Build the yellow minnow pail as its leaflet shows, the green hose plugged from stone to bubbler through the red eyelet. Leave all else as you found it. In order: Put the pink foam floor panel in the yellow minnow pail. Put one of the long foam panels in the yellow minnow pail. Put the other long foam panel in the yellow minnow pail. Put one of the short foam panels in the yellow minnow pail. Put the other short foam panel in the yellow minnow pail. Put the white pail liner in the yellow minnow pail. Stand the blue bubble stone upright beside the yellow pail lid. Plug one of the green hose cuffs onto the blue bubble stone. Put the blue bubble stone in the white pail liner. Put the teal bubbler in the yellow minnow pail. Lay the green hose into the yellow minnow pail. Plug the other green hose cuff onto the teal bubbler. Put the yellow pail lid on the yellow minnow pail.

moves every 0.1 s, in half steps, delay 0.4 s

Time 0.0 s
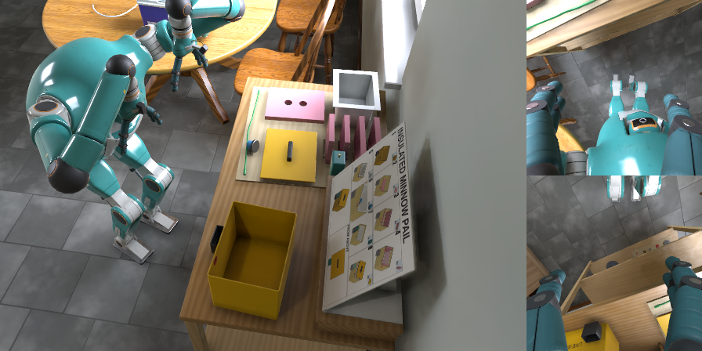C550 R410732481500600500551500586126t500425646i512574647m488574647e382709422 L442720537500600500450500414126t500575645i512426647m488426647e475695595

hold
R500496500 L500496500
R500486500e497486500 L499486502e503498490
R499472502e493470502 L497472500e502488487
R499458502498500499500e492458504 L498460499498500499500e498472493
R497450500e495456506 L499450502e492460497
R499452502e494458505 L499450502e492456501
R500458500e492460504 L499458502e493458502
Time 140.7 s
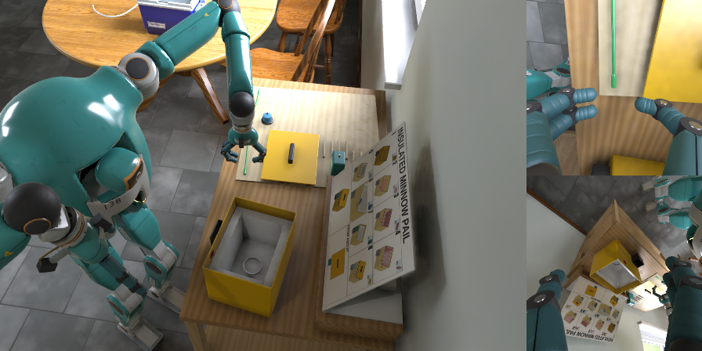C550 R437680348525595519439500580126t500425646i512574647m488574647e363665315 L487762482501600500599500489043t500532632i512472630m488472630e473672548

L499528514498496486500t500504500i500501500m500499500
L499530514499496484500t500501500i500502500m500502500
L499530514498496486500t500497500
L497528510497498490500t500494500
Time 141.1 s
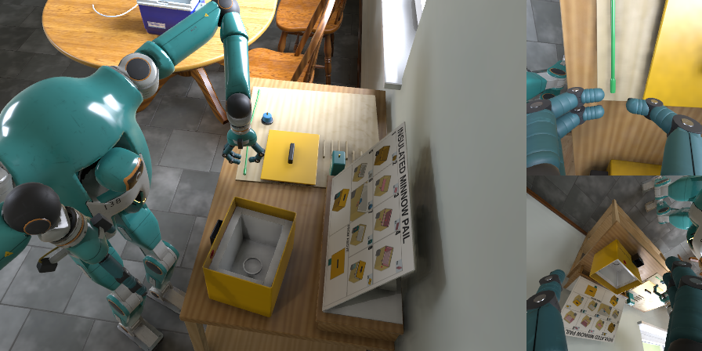C550 R437680348525595519439500580126t500425646i512574647m488574647e363665315 L487766484506600500599494491022t500521630i512482631m488482630e472672549

L500526507499498494500t500497499m500501500
L499524502t500493497i500505498m500504498
L500522500t500497500i500500501m500501500
L500518500t500498499i500503499m500503499
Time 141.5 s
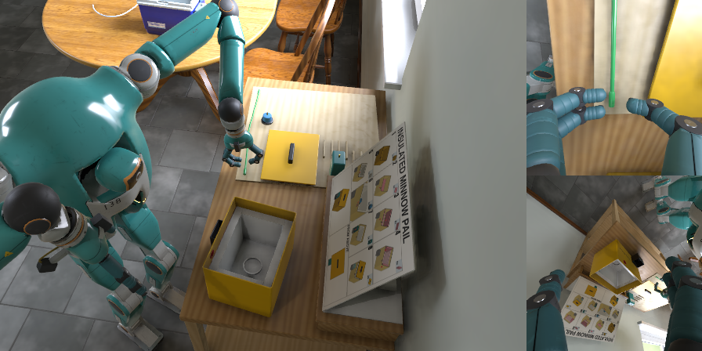C550 R437680348525595519439500580126t500425646i512574647m488574647e363665315 L487772487516599499599484494022t500522630i512483630m488483630e472674550

L502512501t500501502i500498501m500499501
L500506500t500501501
hold
hold
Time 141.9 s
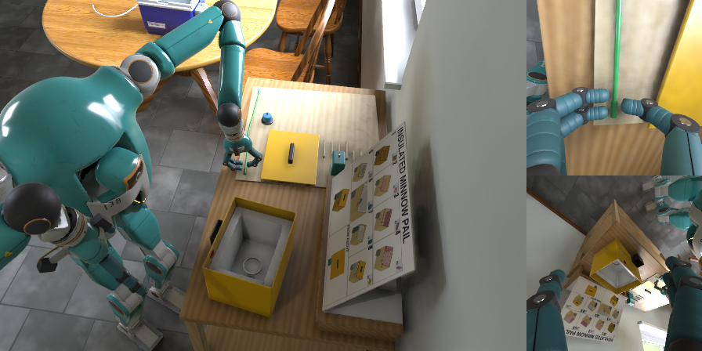C550 R437680348525595519439500580126t500425646i512574647m488574647e363665315 L487777487517598499598482494014t500516628i512486630m488485630e473676550

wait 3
L500502500
hold
L502502501
L502502501
hold
Lm500499501
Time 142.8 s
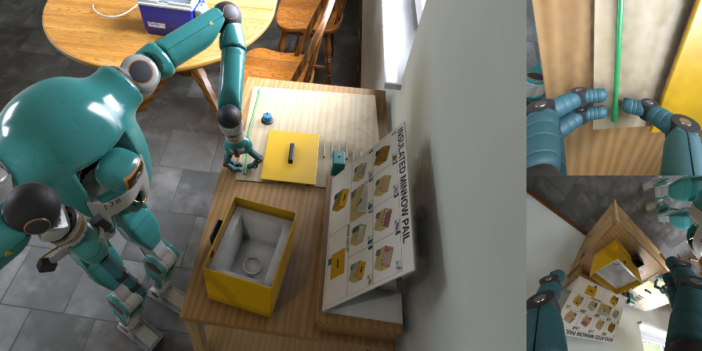C550 R437680348525595519439500580126t500425646i512574647m488574647e363665315 L487778487517598499598482494016t500517629i512484630m488485630e474678549

Li500499501
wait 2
Lt500495500i500504501m500504501
hold
Lt500495500i500505500m500505500
Lt500496500i500505500m500505500
Lt500497500i500505500m500505500
Lt500497500i500505500m500505500
Lt500496500i500505500m500501500
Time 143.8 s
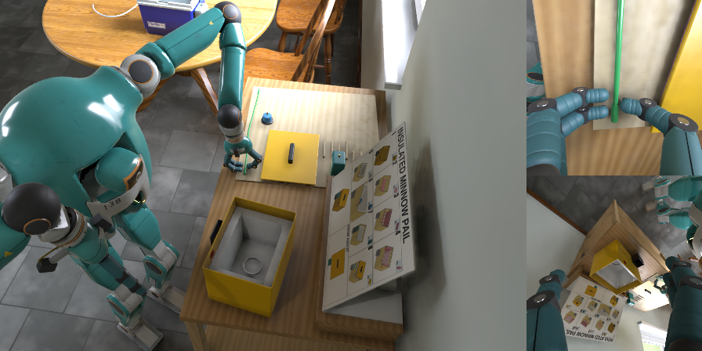C550 R437680348525595519439500580126t500425646i512574647m488574647e363665315 L487778488517598499598483494010t500514629i512487631m488487631e474678549

L501502498t500501500i500505500m500499500
Li500506499
Li500506499
L500502500t500498499i500501499m500501500
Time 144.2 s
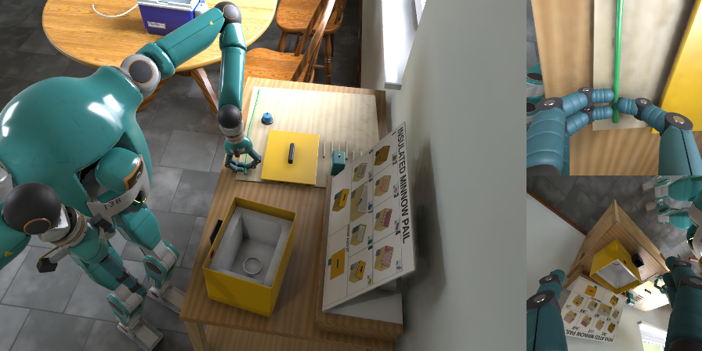C550 R437680348525595519439500580126t500425646i512574647m488574647e363665315 L487779488517598499598483494002t500511630i512492631m488492631e474678549

Lt500495498i500501498m500503499
Li500501498
hold
Lt500496498
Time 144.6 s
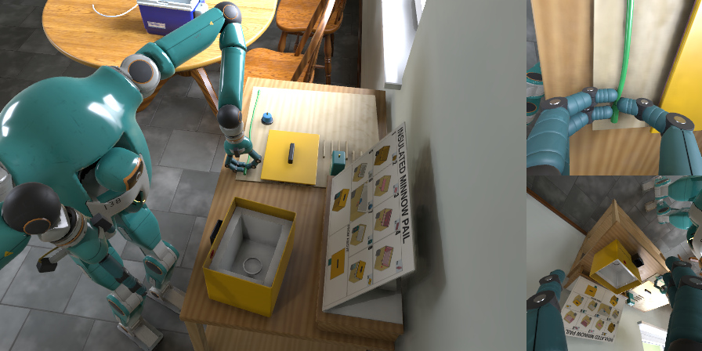C550 R437680348525595519439500580126t500425646i512574647m488574647e363665315 L487779487517598499598483494002t500512630i512496631m488491631e474678549

hold
hold
L500490500
L500476500
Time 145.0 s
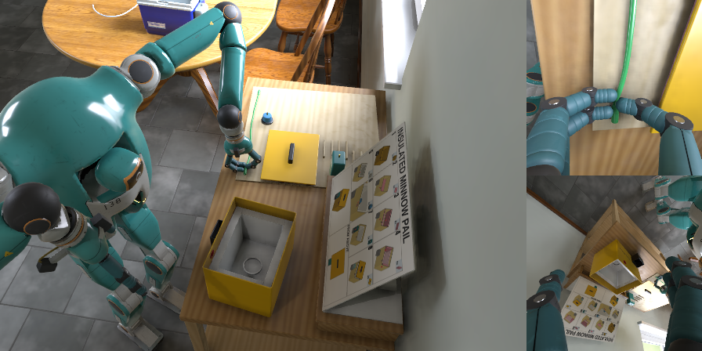C550 R437680348525595519439500580126t500425646i512574647m488574647e363665315 L487779488517598499598482494001t500511630i512495631m488491630e474678549

L500460500i500503498
L501450506503500500500t500495497i500504498m500503498
L507454518514502498500m500504498
L510464530525502497500t500494496i500505497
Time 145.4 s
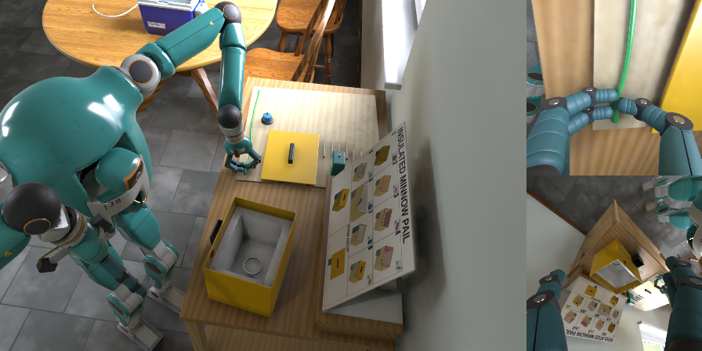C550 R437680348525595519439500580126t500425646i512574647m488574647e363665315 L487778488517598499598483494000t500511630i512495631m488491630e473677549

L514476538532502497500m500505498
L517484543535502497500t500493496i500505497
L518488546538504496500
L515488546539504495500t500492495i500506496m500506497
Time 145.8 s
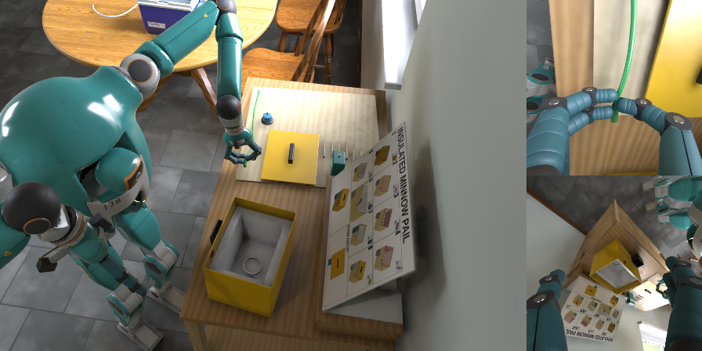C550 R437680348525595519439500580126t500425646i512574647m488574647e363665315 L487769489518598503598482493000t500511630i512495631m488492630e470672551

L515488546539504495500m500507497
L515488546538502496500t500491494i500507496m500507496
L517488548538502496500
L518488546538504496500t500490494i500507496m500508496
